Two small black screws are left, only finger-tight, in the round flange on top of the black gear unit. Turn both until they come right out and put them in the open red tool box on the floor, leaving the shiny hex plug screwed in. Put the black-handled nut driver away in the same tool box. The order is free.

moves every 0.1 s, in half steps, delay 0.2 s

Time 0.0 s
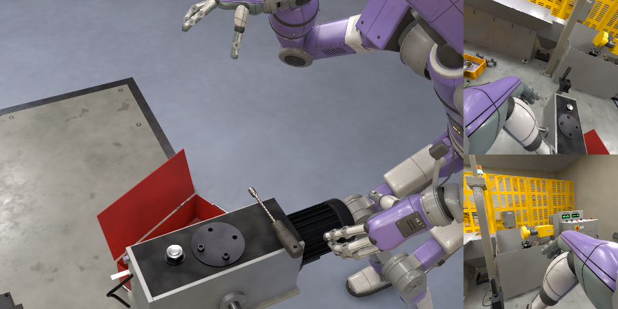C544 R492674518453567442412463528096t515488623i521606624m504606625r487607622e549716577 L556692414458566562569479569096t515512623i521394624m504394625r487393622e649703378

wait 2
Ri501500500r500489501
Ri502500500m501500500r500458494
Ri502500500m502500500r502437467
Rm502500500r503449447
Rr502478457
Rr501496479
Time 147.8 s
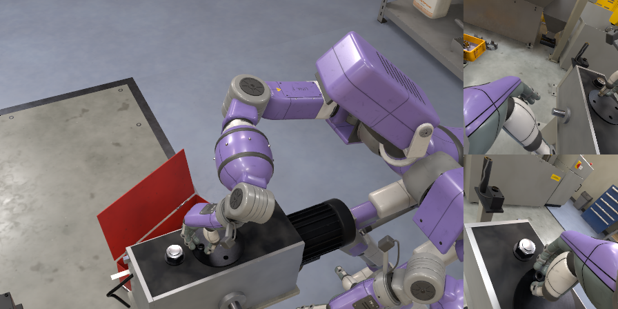C544 R490758443501600499426501568019t515529624i524564625m506564625r490540565e515706499 L551748411462567564568473569096t515512623i521394624m504394625r487393622e648746371

R501500498500582500500e544486434
R499500498500540500500t501504500i499499500m500498500
Rt501508498i499497499m500496498r500500497
Rt501508498i499496499m500496499
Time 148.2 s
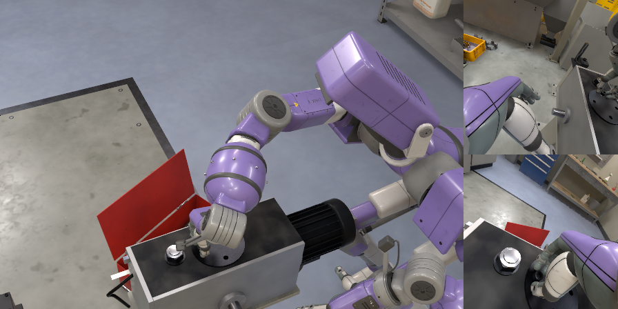C544 R490757443500600499481500598019t515530624i524564625m506564625r490540566e523703486 L551748411462567564568473568096t515512623i521394624m504394625r487393622e648746371

Rt500496501i501502501m500502501r500500501
Rm500498502
R500500500500498500500
R500500500500488500500t500499500i500501500m500498500
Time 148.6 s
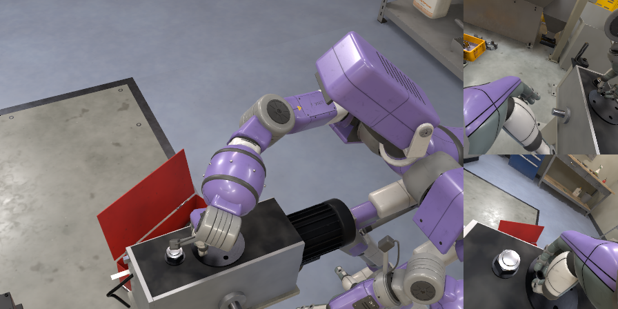C544 R490758443500600500482500598012t515534623i523562625m506561624r490540563e523703486 L551748411462566564568473568096t515512623i521394624m504394625r487393622e648746371

R500502500500474500500t501512497i499493498m500496497r500500499
R500502500500450500500t502523492i498488496m500491495r500500497
R500500500500422500500t502525491i498487496m500490495
R499498502500404500500t502524490i498489496m499489494r500500497
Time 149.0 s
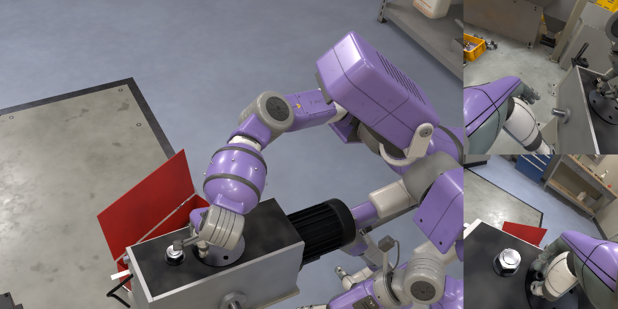C544 R490758443500600500469500595010t516535623i523561624m506559624r490540565e521700490 L551748411462566564568473568096t515512623i521394624m504394625r487393622e648746371

R499498502500396500500t502524489i498489496m499489494r500500497e469480585
R499498502500396500500t502525489i498488496m499488494
R499500502499398498500r500500497e461522597
R499500502499396498500e457552604
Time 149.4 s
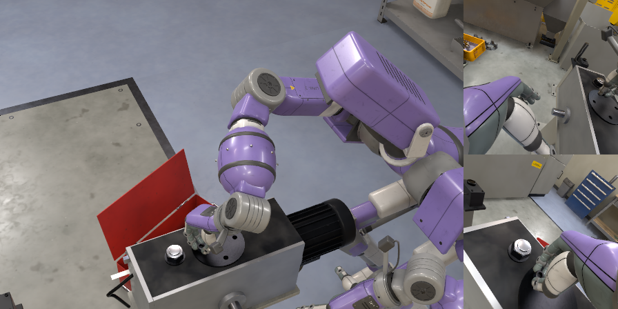C544 R490758443500600500416500554006t516537623i523559624m505557623r490540561e515696506 L551748411462566564568473568096t515512623i521394624m504394625r487393622e648746371

R498500501500398500500m501489495r500501497e464560600
R498500501500398500500t501523490
R498500501500396500500t500522491m501491496r500501498
R498500499499396498500t500521491i498489496r500501499
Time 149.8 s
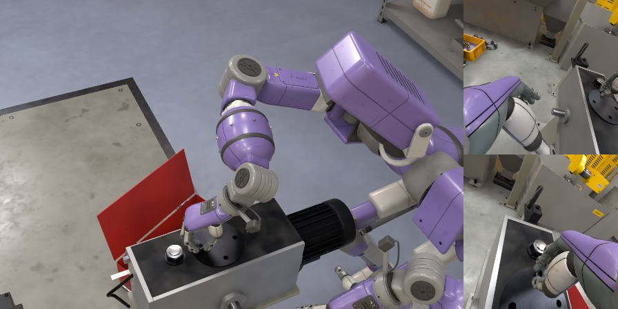C544 R490758444500600501401500483006t517537623i523559625m506557624r490541558e509706526 L551748411462566564568473568096t515512623i521394624m504394625r487393622e648746371

R498500499501396498500t499520491i499490496m499492496r500501499e499526566
R498500499500396500500t499519492r500501499
R498500499500398500500t499518493i499491497r500501499
R498500499498402499500m500493497
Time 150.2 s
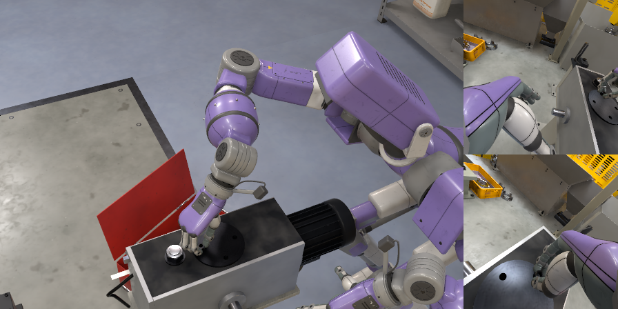C544 R490757444501600501440501420006t517537623i524559625m506557624r490542556e508711539 L551748411462566564568473568096t515512623i521394624m504394625r487393622e648746371

R499500498498400499500
R499500498500400500500e493530454
R499500498502398501500
R499500498500412500500
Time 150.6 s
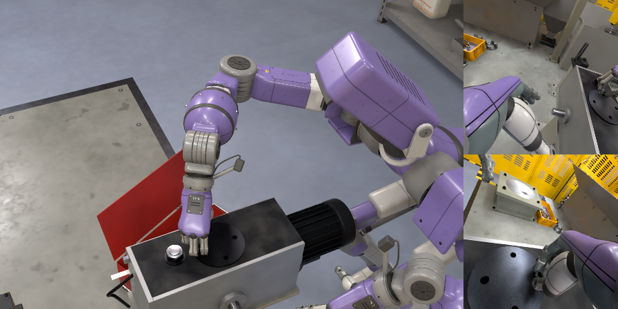C544 R489757444500600501507501400006t516536623i524558625m506557624r490543556e507719536 L551748411462566564568473568096t515512623i521394624m504394625r487393622e648746371

R501500498500448500500
hold
R502500499502498501500t499517494i498492497m500495498
hold
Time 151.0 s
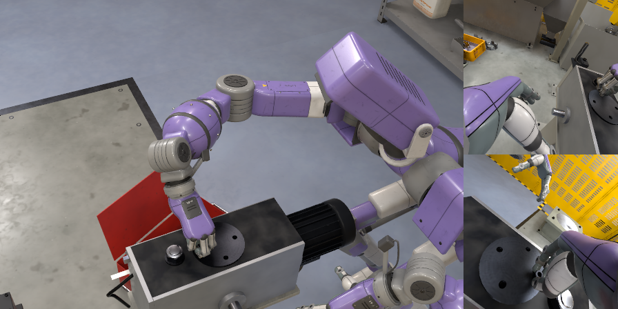C544 R489757444500600500553500415006t516536623i524559625m506556624r490543556e506722526 L551748411462567564568473568096t515512623i521394624m504394625r487393622e648746371

Rt500510496i498495498m500497498
R501500498502502501500t500502499i500499500m500499500
R501500498502510501500t500499500i500501500m500501500
R500500500502524501500t500499500i500502500m500502500
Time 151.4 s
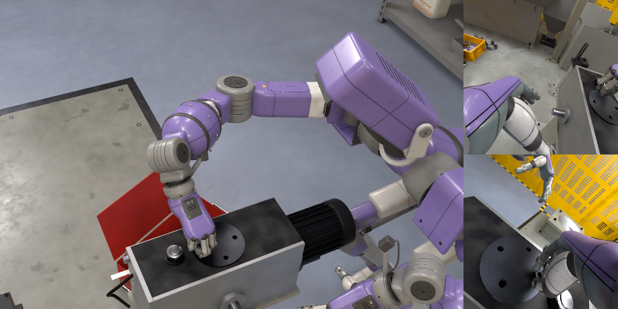C544 R489757444500600500553500415007t516536623i524559625m506556624r490543556e506722526 L551748411462566564568473568096t515512623i521394624m504394625r487393622e648746371

R501502502502544501500t500499500i500502500m500503500e499486537
R501502502502572501500t500499500i500503500m500503500
R501500502500590500500t500499499
R502500501498598499500e509462548 Le501500498
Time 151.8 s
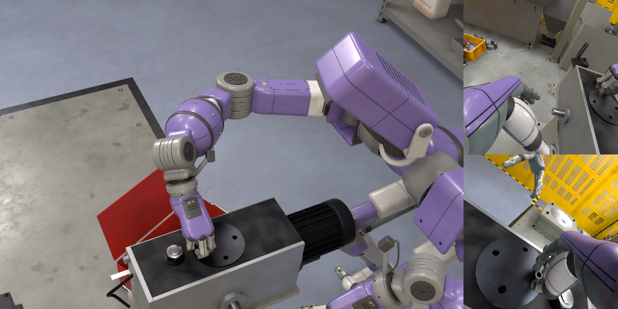C544 R489757444500600501538501407011t516533624i524561625m506558624r490543556e506721531 L551748411462566564568473568096t515512623i521394624m504394625r487393622e648746371

R502500501498598499500t500499500m500502500r500499502
R504500501500598500500e504476507
R502500501500600500500
R501500498498600499500t500499500m500501500r500499502
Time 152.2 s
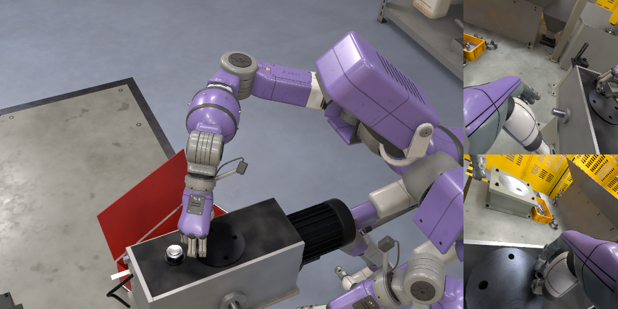C544 R489758444500600501473501404014t516532623i524563625m506560624r490543556e508713540 L551748411462566564568473568096t515512623i521394624m504394625r487393622e648746371

R501500498500604500500r500499504
R501500498500604500500m500501501e502476421
R501500498502606501500t499499501m500502501r500499504
R501500498502606501500i499501501r500499504e511482405
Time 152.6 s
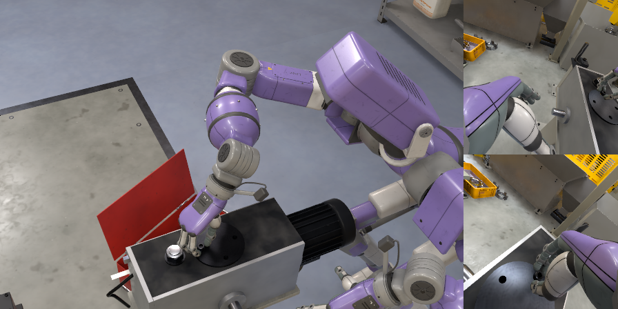C544 R490757444501600500412501453017t516531623i524563625m506562624r490541560e508709530 L551748411462566564568473568096t515512623i521394624m504394625r487393622e648746371

R502502499502606499500e519480399
R502500499502606501500m501501500r500500503
R502500499502606501500t500499500e526502405
R502502501502606499500r500500501e531502409
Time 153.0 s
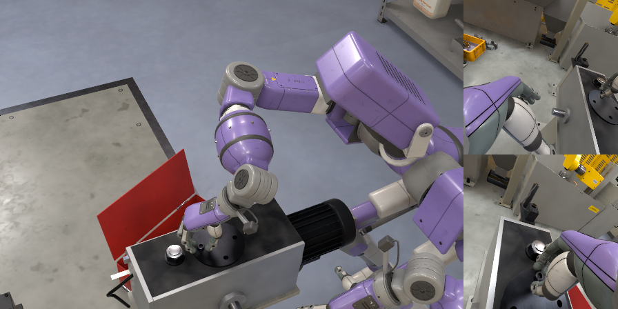C544 R490757443501600499403501526019t515530624i524565626m506564625r490540564e511705510 L551748411462567564568473568096t515512623i521394624m504394625r487393622e648746371

R502502501501606498500e537490415
R502504499502604499500e548482414
R501502498502596499500i500501500e553482418
R501502498500562500500
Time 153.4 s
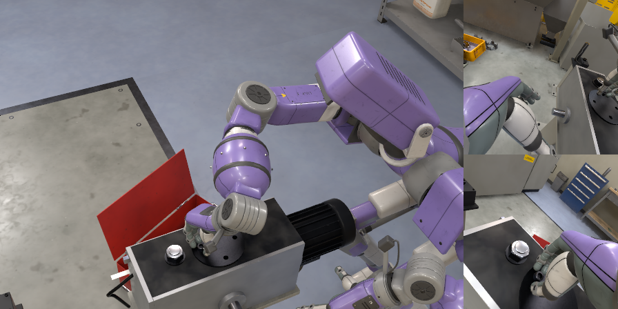C544 R490757443500600499440501580020t515529624i523563626m507565625r490540566e516705497 L551748411462567564568473569096t515512623i521394624m504394625r487393622e648746371

Rt501500500i501502500
R500502500500504500500
hold
Ri500501500
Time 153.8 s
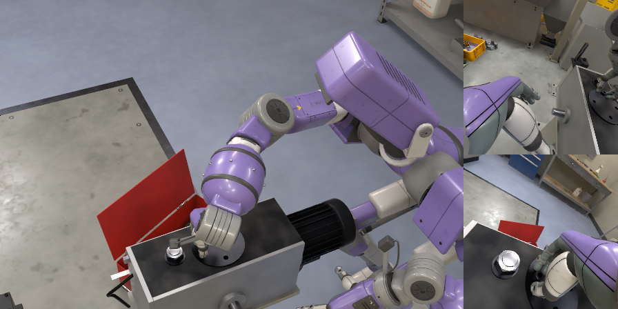C544 R490757443500600499482501598020t515529624i524564625m507565625r490540566e523703486 L551748411462567564568473568096t515512623i521394624m504394625r487393622e648746371

Rt500502500i500498500m500498500
R500502500500498500500t500504500i500496500m500496500
R500502500500494500500i500495500m500496500
R499502502500480500500t500504500i500495500m500495500
R499502502500464500500t500504500
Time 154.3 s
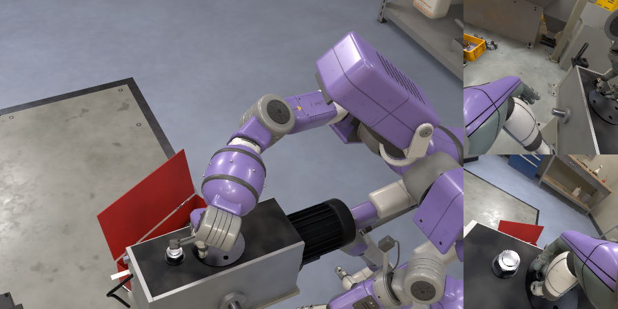C544 R490757443500600500482500598016t515531624i524562625m507562625r490540566e523703486 L551748411462566564568473568096t515512623i521394624m504394625r487393622e648746371

R500502500500436500500t500505498i499498499m499498499
R500502500501410498500t501515495i498494497m499495497r500500498
R501502502501398498500t501522491i498490496m499490495r500500497
R501500502500398500500t501522491i498489496m500490495r500500497e469486585
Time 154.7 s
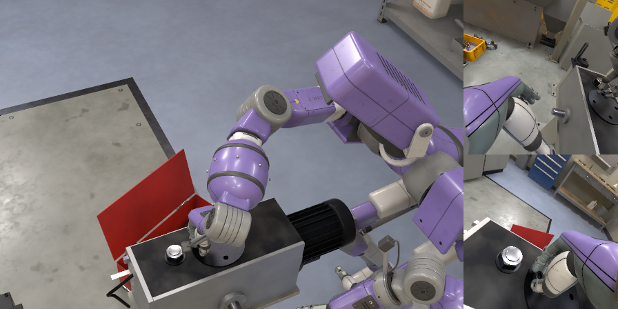C544 R490758443500600499449500586010t516534624i524559625m506559625r490540566e519698495 L551748411462566564568473568096t515512623i521394624m504394625r487393622e648746371

R501500502500396500500t500524490i498488496m500490495r500500497e464506594
R501500502501394498500i498487495m500490495r500500497e458538600
R499500502501396498500i498488495r500500497e460560601
R499500502498398499500t499521491i497488496m499490496r500500497
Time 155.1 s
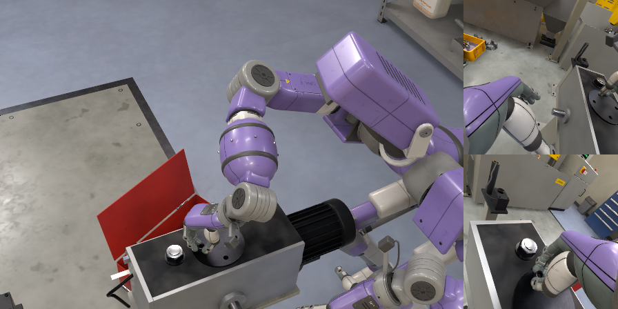C544 R490758443500600500404500529006t517536623i524558625m506558624r490540562e512699514 L551748411462566564568473568096t515512623i521394624m504394625r487393622e648746371

R499500502498396499500t498520492i497490496m499491496r500501497
R498500501500394500500t498518493i498491497m499492497
R497500503500396500500t498516494r500501498e498526572
R497500503500396500500i499491497m500493497r500501499
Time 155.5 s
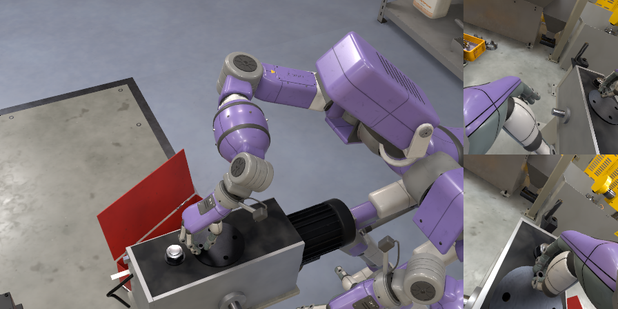C544 R490758444501600501410501456006t516536623i523558625m506558624r490541558e508708532 L551748411462566564568473568096t515512623i521394624m504394625r487393622e648746371

R496500501498396499500t498515494i498492497r500501499
R496500501499400498500t498514495r500501499
R496500501498402499500t497514495i498493497m500494497r500501499
R496500501500402500500m500493497
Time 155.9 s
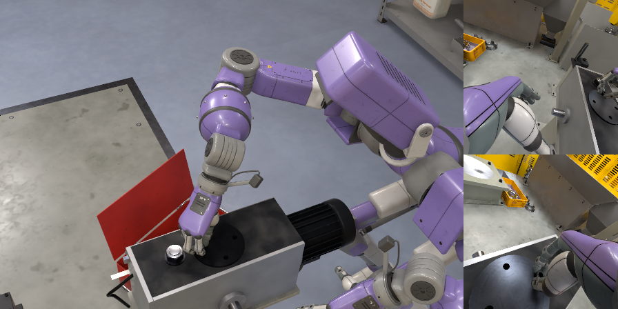C544 R490757444500600501463501407007t516536623i524558625m506558625r490542556e508714540 L551748411462566564568473568096t515512623i521394624m504394625r487393622e648746371

R494500498500400500500e494528444
R494500498501402498500t498516494i499492497
R496498499499428498500
Ri498491497
